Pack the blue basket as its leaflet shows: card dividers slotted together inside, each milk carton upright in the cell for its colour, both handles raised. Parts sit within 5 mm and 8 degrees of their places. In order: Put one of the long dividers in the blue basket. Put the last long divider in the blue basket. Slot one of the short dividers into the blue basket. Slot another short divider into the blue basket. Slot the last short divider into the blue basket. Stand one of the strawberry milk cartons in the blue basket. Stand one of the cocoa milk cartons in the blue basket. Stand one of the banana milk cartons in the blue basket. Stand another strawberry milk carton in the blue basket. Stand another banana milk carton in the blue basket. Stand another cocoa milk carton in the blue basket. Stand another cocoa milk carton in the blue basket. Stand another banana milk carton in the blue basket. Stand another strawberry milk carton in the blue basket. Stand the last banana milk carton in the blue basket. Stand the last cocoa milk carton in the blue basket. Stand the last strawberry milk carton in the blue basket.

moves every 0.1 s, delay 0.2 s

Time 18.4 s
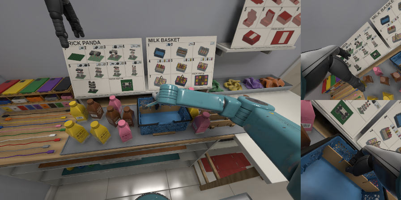C544 R509608346499600507487493599000t515540624i520552625m504552624e585569304 L444519335500600500518500402096t515512623i521394624m504394625e405520279

R500507500e500500499
R500508500e500500499
R501508500
R501509500
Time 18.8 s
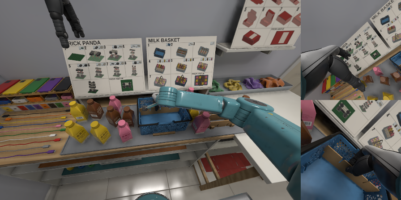C544 R509611346499600507487493599000t515540624i520552625m504552624e585570304 L444519335500600500518500402096t515512623i521394624m504394625e405520279

R500507500
R500506500
R499505500
R499504500
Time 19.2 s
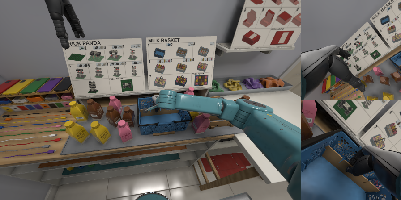C544 R509614346499600507487493599000t515540624i520552625m504552624e585571303 L444520335500600500518500402096t515512623i521394624m504394625e405520279

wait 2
R500502500
hold
Rt503520492i500485493m500493496
Rt501507498i500495498m500498499
R500503499t499500500i498501500m500501500
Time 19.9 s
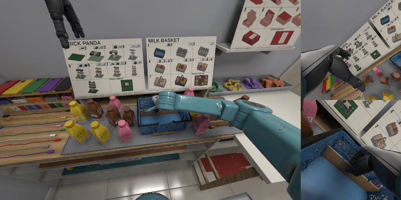C544 R509615346499600507487493599000t515540624i520551625m504552624e585571303 L444519335500600500518500402096t515512623i521394624m504394625e405520280

Rt498500499i495502500m500502500
R500501499t499498500i499501500m500502500
R500493500t500498500i499502500m500502500
R500482500t500495500i500507499m500506500
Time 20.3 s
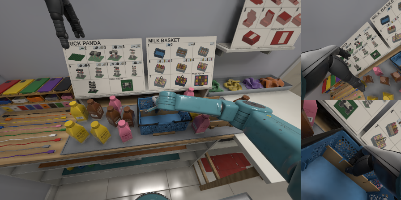C544 R509615346499600507487493599000t515538624i521553626m504554624e585572303 L444520335500600500518500402096t515512623i521394624m504394625e405520280

R500474500t501492500i499511500m500508501
R499471499t501494500i500508500m500507501
R500474499
R500481499e499488505
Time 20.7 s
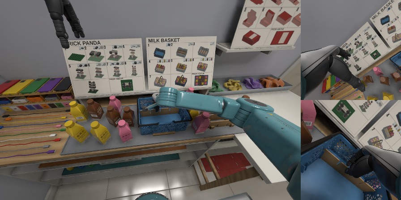C544 R509610346499600507487493599007t514535624i521557625m504558624e585569304 L444519335500600500518500402096t515512623i521394624m504394625e405520279

R500490500i501500500m500501500
hold
hold
R501491499
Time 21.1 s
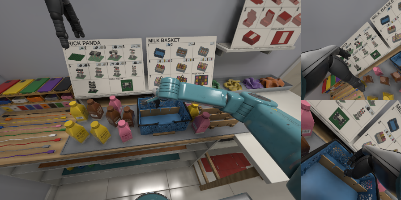C544 R509600345499600507487493599018t515530624i521563625m504563625e584565306 L444519335500600500518500402096t515512623i521394624m504394625e405520279

R502480497
R505469497
R510464497
R520466497
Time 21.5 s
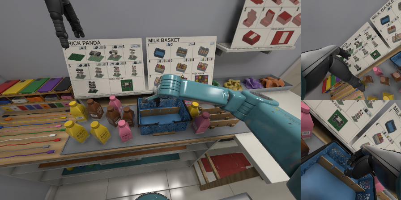C544 R509596345499600507487493599018t515530624i521563626m504564625e585563306 L444519335500600500518500402096t515512623i521394624m504394625e405520279

R530473496
R542484496e538488484
R550493497
R554498497
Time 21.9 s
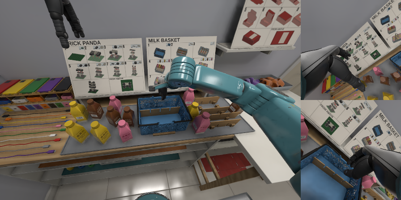C544 R517583343499600507487493599018t515530624i521563626m504564625e591557305 L444519335500600500518500402096t515512623i521394624m504394625e405520279

R554500496
R554500496
R555500495
R556499496
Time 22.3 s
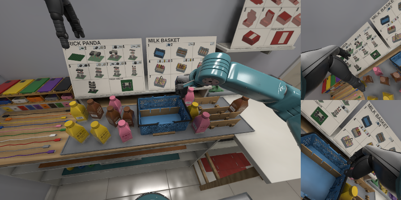C544 R539581342499600507487493599018t515530624i521563626m504564625e611554293 L444520335500600500518500402096t515512623i521394624m504394625e405520279

R556499497
R556499497500501500500
R555501496
R550508496
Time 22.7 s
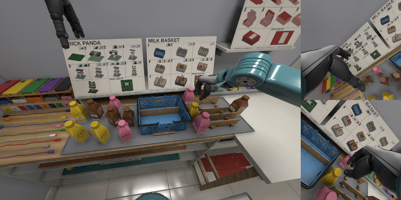C544 R563581340499600507487493599018t515530624i521563626m504564625e627548273 L444520335500600500518500402096t515512623i521394624m504394625e405520279

R543516496
R534529498
R526538499
R517540499
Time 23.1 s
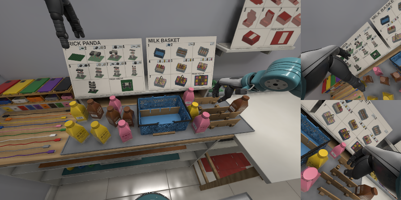C544 R584584339499600507487493599018t515530624i521563626m504564625e634539254 L444520335500600500518500402096t515512623i521394624m504394625e405520279

R510537499
R506530499
R503522499
R502512499
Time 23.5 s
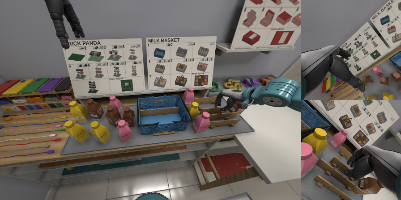C544 R592600338499600507487493599018t515530624i521563626m504564625e635538251 L444520335500600500518500402096t515512623i521394624m504394625e405520279

hold
hold
hold
R500503500
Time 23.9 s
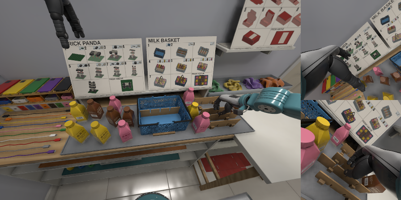C544 R593606338499600507487493599018t515530624i521563626m504564625e635538252 L444520335500600500518500402096t515512623i521394624m504394625e405520279

R499507499
R500512499
R500515500
R500516500
R500515499
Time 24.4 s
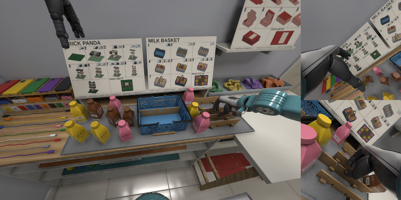C544 R593609337499600507488493599018t515530624i521563626m504564625e634539252 L444520335500600500518500402096t515512623i521394624m504394625e405520279

R500511499
R500507499
R500504499
hold
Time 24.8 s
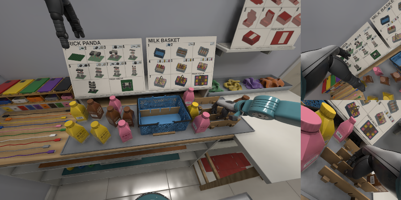C544 R593615337499600507488493599018t515530624i521563626m504564625e634541254 L444520335500600500518500402096t515512623i521394624m504394625e405520279

hold
hold
Rt500505500i500495500m500495500
hold
Ri500494500m500495500
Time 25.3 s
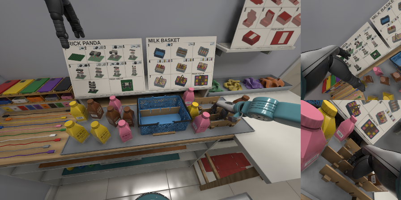C544 R593616337499600507488493599018t515530624i521563626m504564625e634541254 L444520335500600500518500402096t515512623i521394624m504394625e405520279

Rt500504500i500494500m500495500
Rt500504500i500494500m500495500
Rt500504500i500494500m500495500
Rt500504500i500495499m500495500
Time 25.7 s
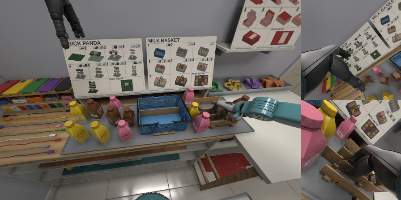C544 R593616337499600507488493599005t515536624i521556626m504557625e634541254 L444520335500600500518500402096t515512623i521394624m504394625e405520279

Rt499500500i500498499m500499500
Rt501511496i499492496m500498498
Rt502522490i498486493m501495496
Rt504529486i498481491m501492495
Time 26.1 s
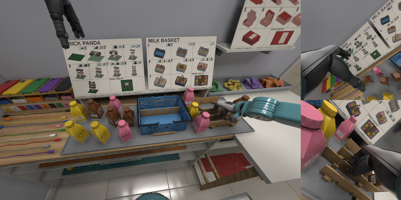C544 R593616337499600507488493599001t515537625i522552626m504553625e634541254 L444520335500600500518500402096t515512623i521394624m504394625e405520279

Rt503527487
Rm500492496
hold
hold
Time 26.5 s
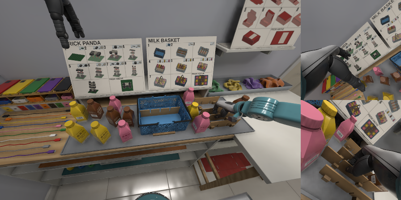C544 R593616337499600507488493599000t515540623i520552625m504553624e634541254 L444520335500600500518500402096t515512623i521394624m504394625e405520279

R500492501
R500483501
R500474500
R501467500e502493490
R500460500e502494489
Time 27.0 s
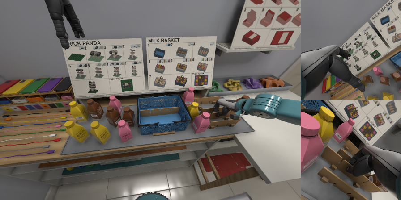C544 R593611337499600507488493599000t515540623i520552625m504553624e634540253 L444520335500600500518500402096t515512623i521394624m504394625e405520279

R500456499
R500455499
R501455501
R500455502
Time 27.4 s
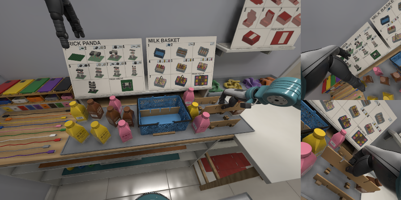C544 R593594337499600507488493599000t515540623i520552625m504553624e635537249 L444520335500600500518500402096t515512623i521394624m504394625e405520279

R496458501
R484469500
R471482499
R462493497
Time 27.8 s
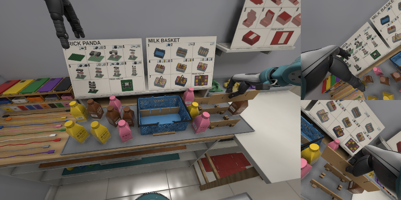C544 R592576337499600507488493599000t515540623i520552625m504553624e635536248 L444520335500600500518500402096t515512623i521394624m504394625e405520279

R457499495
R454501495
R454501496
R454501499
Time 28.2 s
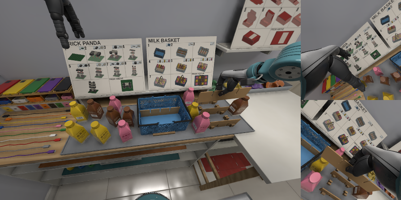C544 R576573336500600507488493599000t515540623i520552625m504553624e633540258 L444520335500600500518500402096t515512623i521394624m504394625e405520279

R454501500
R454500498500499499500e472512544
R454499496
R454499496501500499500
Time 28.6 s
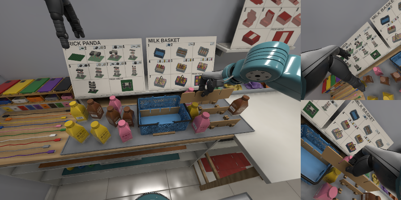C544 R556573335500600507488493599000t515540623i520552625m504553624e625548276 L444520335500600500518500402096t515512623i521394624m504394625e405520279

R454500496
R455501497
R456502497e459501531
R455501496e461489527
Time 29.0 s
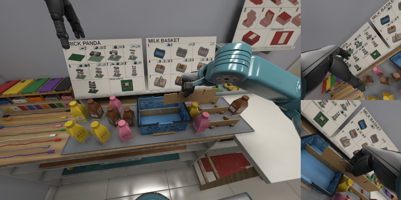C544 R539573334501600508487492599000t515540623i520552625m504553624e610552294 L444520335500600500518500402096t515512623i521394624m504394625e405520279

R455501496e462478523
R460505498e468477517
R469512499e475488512
R483520500e486503505
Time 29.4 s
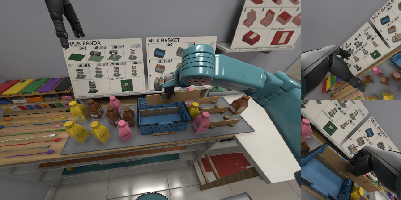C544 R518574332501600508487492599000t515540623i520552625m504553624e593548306 L444519335500600500518500402096t515512623i521394624m504394625e405520279

R494525499e497512500
R500523498
R501517498t504525488i499480490
R500509499
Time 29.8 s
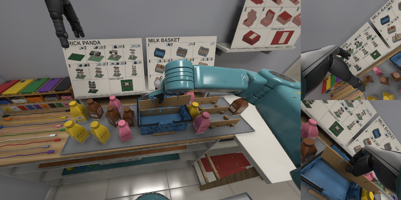C544 R511582332501600508487493599000t515540623i520552625m504553624e586547309 L444519335500600500518500402096t515512623i521394624m504394625e405520279

hold
Ri498482491
hold
hold
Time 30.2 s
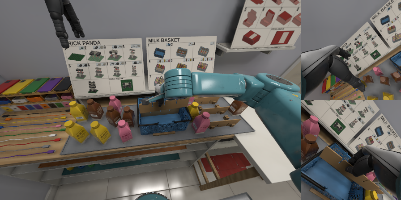C544 R511585331501600508487492599000t515540623i522551625m504553624e587550308 L444519335500600500518500402096t515512623i521394624m504394625e405520279

R499500500
R499501500501501500500
R499502500
R499504500501501500500
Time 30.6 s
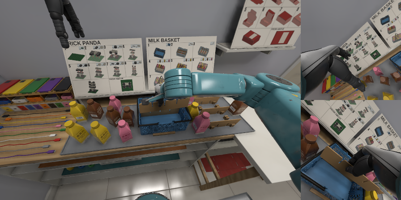C544 R511585331501600508487492599000t515540623i521552625m504553624e587550308 L444519335500600500518500402096t515512623i521394624m504394625e405520279

R499505500501502501500
R498506500501502501500
R498505500501502501500
R498504500501502501500
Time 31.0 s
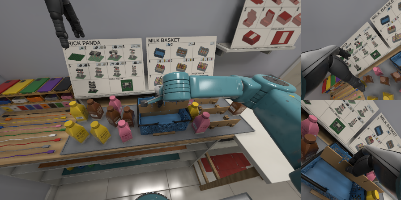C544 R511587331500600509490491599000t515540623i521552625m504553624e586551308 L444519335500600500518500402096t515512623i521394624m504394625e405520279

R499503499
R500503499
R500501500501500500500
R500500500
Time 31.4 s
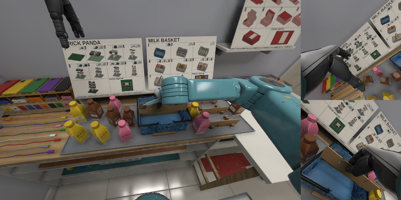C544 R510589331499599510492490599000t515540623i521552625m504553624e585552308 L444519335500600500518500402096t515512623i521394624m504394625e405520279

hold
hold
R501501500500499501500
R501501499499498501500
R501501499
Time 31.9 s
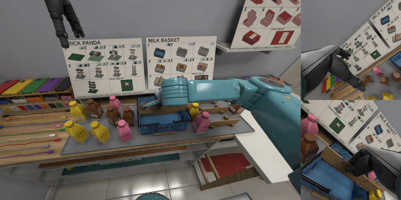C544 R510589331499599511492489599000t515540623i521552625m504553624e585552308 L444519335500600500518500402096t515512623i521394624m504394625e405520279

R501502500
R501503500
R501503500
R500504500
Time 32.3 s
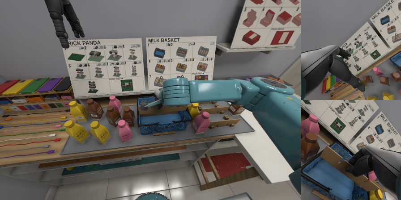C544 R510589331498599510490489599000t515540623i521552625m504553624e586553308 L444519335500600500518500402096t515512623i521394624m504394625e405520279

R499505501
R499505500
R500504500
R500503499
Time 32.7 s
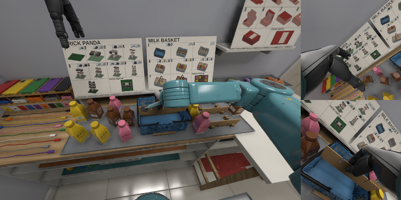C544 R510591331498599510490490599000t515540623i521552625m504553624e587554308 L444519335500600500518500402096t515512623i521394624m504394625e405520279

R500503500
R500502500
R500501500
hold
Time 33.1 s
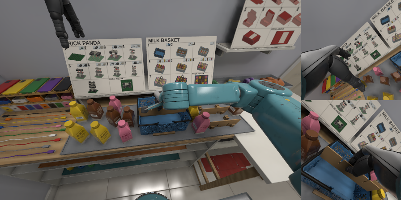C544 R510593331498599510490490599000t515540623i521552625m504553624e587555307 L444519335500600500518500402096t515512623i521394624m504394625e405520279

hold
R500501500
R500502500
R500504500
R499505500
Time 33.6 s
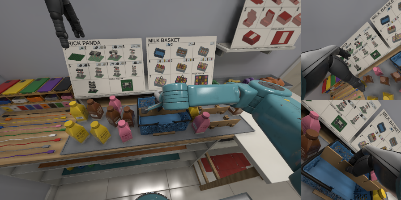C544 R510593331498599510490490599000t515540623i521552625m504553624e587555307 L444519335500600500518500402096t515512623i521394624m504394625e405520279

R499507501
R499508501
R500509500
R499509500
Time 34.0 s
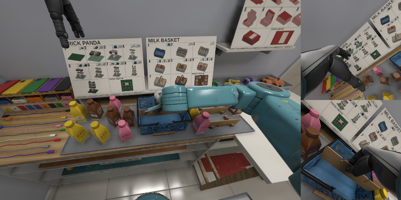C544 R510595331498599510490489599000t515540623i521552625m504553624e587556307 L444519335500600500518500402096t515512623i521394624m504394625e405520279

R499507500
R500506500
R500504500
R500504500e500498500
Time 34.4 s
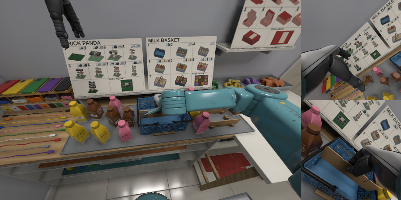C544 R510599331498599510490490599000t515540623i521552625m504553624e587558307 L444519335500600500518500402096t515512623i521394624m504394625e405520279

hold
hold
hold
R500501500
